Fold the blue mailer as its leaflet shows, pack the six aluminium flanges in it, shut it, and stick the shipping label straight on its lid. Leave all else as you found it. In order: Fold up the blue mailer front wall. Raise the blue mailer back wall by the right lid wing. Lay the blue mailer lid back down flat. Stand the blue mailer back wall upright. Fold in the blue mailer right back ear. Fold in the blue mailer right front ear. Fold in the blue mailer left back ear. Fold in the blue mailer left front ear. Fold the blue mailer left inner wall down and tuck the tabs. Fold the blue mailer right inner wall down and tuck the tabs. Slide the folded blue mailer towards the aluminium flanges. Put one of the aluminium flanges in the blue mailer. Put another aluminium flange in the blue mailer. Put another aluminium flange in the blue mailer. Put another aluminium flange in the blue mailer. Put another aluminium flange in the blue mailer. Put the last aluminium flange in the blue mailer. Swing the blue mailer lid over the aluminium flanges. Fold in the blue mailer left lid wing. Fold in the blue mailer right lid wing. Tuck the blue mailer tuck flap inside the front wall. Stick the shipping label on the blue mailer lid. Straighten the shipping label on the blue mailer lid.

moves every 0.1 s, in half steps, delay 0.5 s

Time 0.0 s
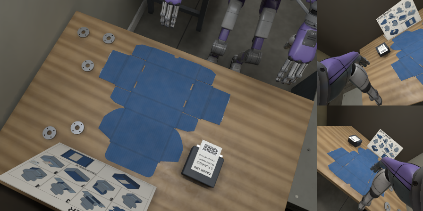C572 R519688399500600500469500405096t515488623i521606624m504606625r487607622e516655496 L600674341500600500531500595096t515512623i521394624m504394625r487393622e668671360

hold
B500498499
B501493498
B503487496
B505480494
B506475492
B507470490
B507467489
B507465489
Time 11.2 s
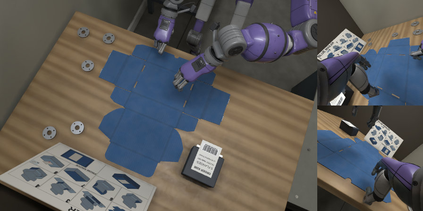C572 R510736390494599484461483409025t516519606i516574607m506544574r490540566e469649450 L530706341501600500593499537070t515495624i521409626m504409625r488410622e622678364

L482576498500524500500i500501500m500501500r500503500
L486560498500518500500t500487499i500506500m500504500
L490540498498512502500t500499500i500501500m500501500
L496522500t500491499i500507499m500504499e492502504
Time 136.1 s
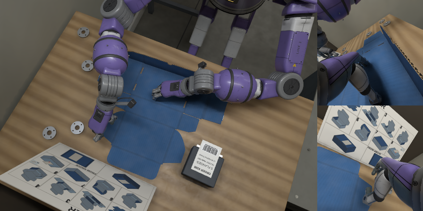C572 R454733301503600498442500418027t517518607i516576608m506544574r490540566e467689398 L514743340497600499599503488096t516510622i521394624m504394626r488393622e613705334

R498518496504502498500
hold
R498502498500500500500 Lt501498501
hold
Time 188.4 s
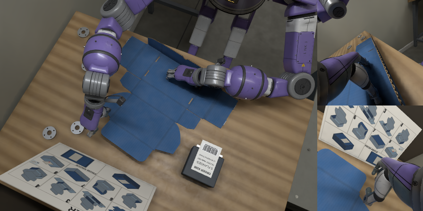C572 R452721306510598514444517419027t516518607i516577607m506544575r490540566e469683392 L529743357498600505588504454096t514515621i521396625m504394625r487393622e623706334

L488506494500492498500t500494502
L488506494500492498500
L488506494498492498500t499493502m498501501
L488506492498490500500t499493502
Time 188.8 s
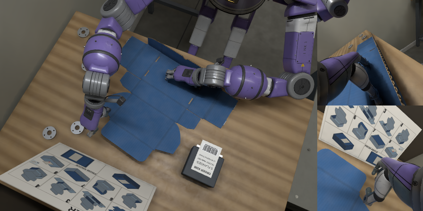C572 R452721306510598514444517419027t516518607i516577607m506544575r490540566e469683392 L528743356498600505590504457096t515516621i521396625m505393625r487393622e623706335

L488506492500490500500
L488506494500492498500t499494502m498502501
L488506494500492498500t498494502
L488506494500492500500t498494502
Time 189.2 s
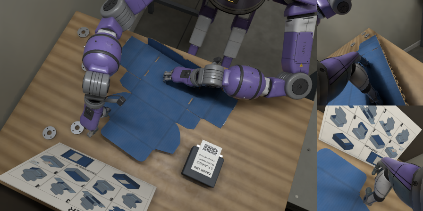C572 R452721306510598514444517419027t516518607i516577607m506544575r490540566e469683392 L526743355498600505592504462096t516515622i521396625m505392625r487393622e621706335

L490508494500492500500m499502500
L492506494500492500500
L492506494
L494506496500496498500
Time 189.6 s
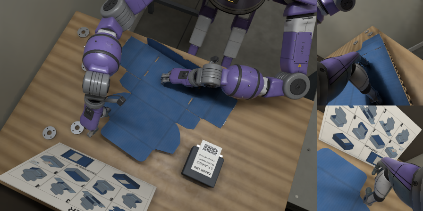C572 R452721306510598514444517419027t516518607i516577607m506544575r490540566e469683392 L524743354498600504595503467096t516513623i521396625m504393625r487393622e619707335

hold
L498506498
L498506498500500500500
Lm500499500
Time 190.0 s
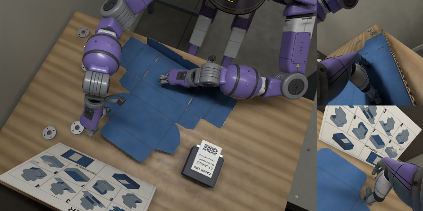C572 R452721306510598514444517419027t516518607i516577607m506544575r490540566e469683392 L522743353497600505596504473096t515512623i521396625m503394625r487393622e618707335

L500508498m500499500
L500512498t499496501
L500516500m500499501
L498520500
L500522500m500498501
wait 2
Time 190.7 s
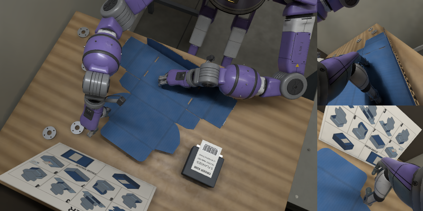C572 R452721306510598514444517419027t516518607i516577607m506544575r490540566e469683392 L521743353498600504597503474096t515512623i521396625m504395625r487393622e618707335

L500524498m499496501
hold
Lt499494502
Lm499495501
Lm499494500
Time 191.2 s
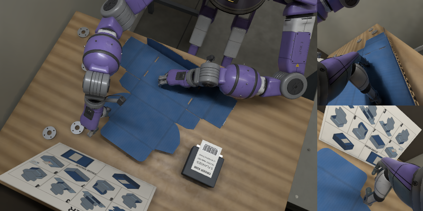C572 R452721306510598514444517419027t516518607i516577607m506544575r490540566e469683392 L521743353496600504597504474096t515513623i521396625m504396626r487393622e618707335

L502522500
Lt499494502m499493500
L500522498
Lm499493500
Lm499494499
hold
L500522498 B500501499
L500522496500498498500m500498500 B499503496
L500522492 B498505492
L498522490502496498500t499493502m500499500 B497507489
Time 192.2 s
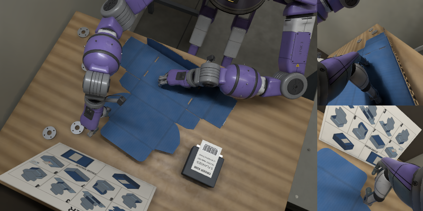C572 R452721306510598514444517419027t516518607i516577607m506544575r490540566e469683392 L521743353497600504597504474096t515512623i521396625m504392626r487393622e618707335

L498522488502494498500m500500501 B497509487
L496522488502494500500m500500501 B497511485
L498520486500494498500m500501501 B496512483
L496522484500492498500 B496513481
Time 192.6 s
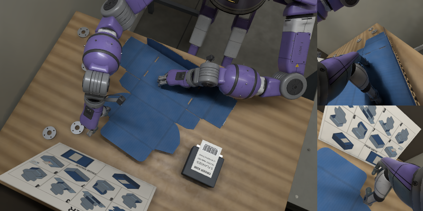C572 R451721307510598514444517419027t516518607i516577607m506544575r490540566e469683393 L521744353497600503597504474096t515513623i521396625m504391625r487393622e618707335

L496522482502492498500m500502501 B495515479
L496522482502492498500m500502501 B495515478
L498522482500492498500m500503501 B495515478
L498522482500490498500 B495515479
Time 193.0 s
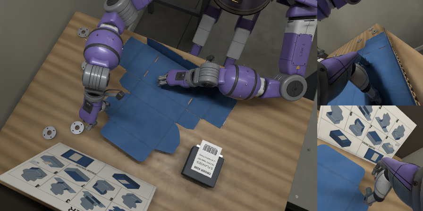C572 R450721312510598514441517421027t516518607i516577607m506544575r490540566e471683397 L521743353497600504597504474096t515513623i521396625m504391625r487393622e617707333

L498522482502490498500t498492502m500504501 B495515479
L498520482502492500500 B496515479
L498520484500492500500m500506502 B496513481
R498502498 L498522484500494500500m501506502 B496512483
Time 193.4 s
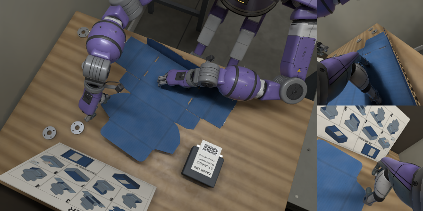C572 R449721320511599513436517425027t516518607i516577607m506544575r490540566e475683403 L521743353497600504597504474096t515513623i521396625m504391625r487393622e617707331

L498522486502494500500m501507502 B496510485
L500522488t499492502 B497509488
L500522490500496498500m501507502 B498507490
L502522492m501508502 B499505493
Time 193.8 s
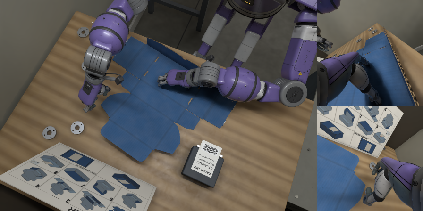C572 R449721328512599512431517430027t516518607i516577607m506544575r490540566e480683409 L521743353498600504597503475096t515512623i521396625m503391625r487393622e617707328

Lm500509502 B499502496
hold
Lm500510502
L504524498502500498500
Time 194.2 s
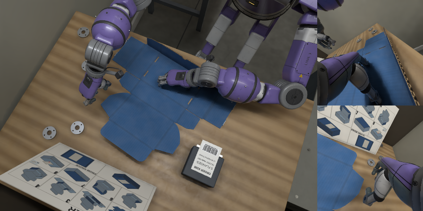C572 R449721333513599512428517432027t516518607i516577607m506544575r490540566e484683413 L521743353497600504597503474096t515513623i521396625m504391625r487393622e616707326

L504526498
Lt499491503m501510502
hold
Lt499490503m501511502
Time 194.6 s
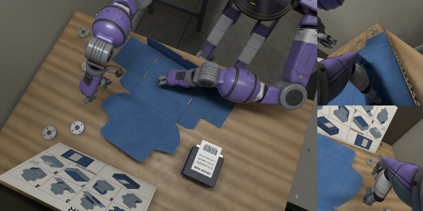C572 R449721335513598512428517433027t516518607i516577607m506544575r490540566e485683415 L521743353497600503597504474096t515513623i521396625m504392625r487393622e616707326

hold
Lt499489503m500511502
hold
R500504494 L504520498500500498500
R502508484 L504508498498502498500m500512502
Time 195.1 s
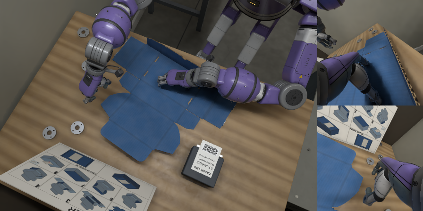C572 R449721335513598512428517433027t516518607i516577607m506544575r490540566e485683415 L521743353497600504597504475096t515513623i521396625m504392625r487393622e616707326

R506514474502500498500 L508498498496504498500
R510518466504500496500 L512494496496508500500
R512524462504500496500 L522494494498514500500t499495501
R512526464504500496500 L538496492500518500500t499499499m500495499
R508528470 L552498488500520500500t500506498m500491498
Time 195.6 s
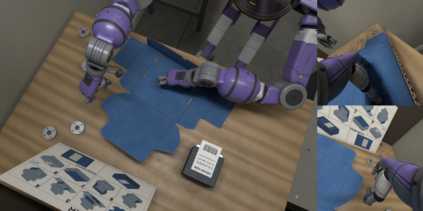C572 R449721334513598512428517433027t516518607i516577607m506544575r490540566e485683414 L521743353497600503597504474096t515512623i521396625m504393625r487393622e616707326

R506530478502500498500 L562498486500520500500t501509498m500491499
R504534486502500498500 L566498485502518500500t501508498m500495499
R502534492502500498500 L562498484502518500500
R502536498 L556500484500518498500
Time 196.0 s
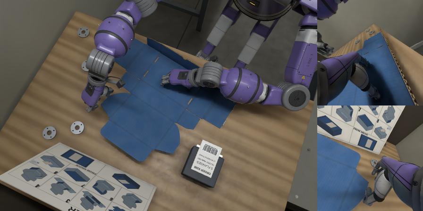C572 R451726327516598514428521434027t516518607i516577607m506544575r490540566e489682406 L524742352498600501594503467088t514503626i521396625m504404627r487393622e618706324

R504532500 L546506488500514498500t500501500
R502530504 L536510490500508498500
R502524504 L524510492500506500500
R502516502 L514508494
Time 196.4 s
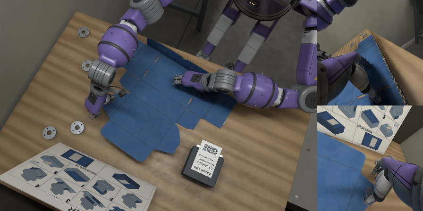C572 R452732323518597516429524434027t516518607i516577607m506544575r490540566e494681398 L538742349497600502589503454096t515511623i521396625m504394625r487393622e630704322

hold
hold
L502504500
hold
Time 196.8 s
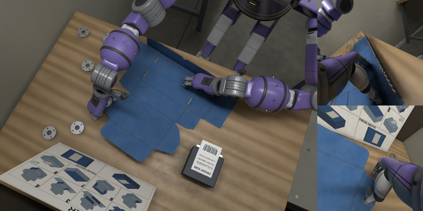C572 R453739323518597517429524434027t516518607i516577607m506544575r490540566e496684397 L547743346498600501584503446096t515513623i521396625m504394625r487393622e639702321

L502506500t500502499
L500512500
L500516500
L500520500
L502524500m500499501
hold
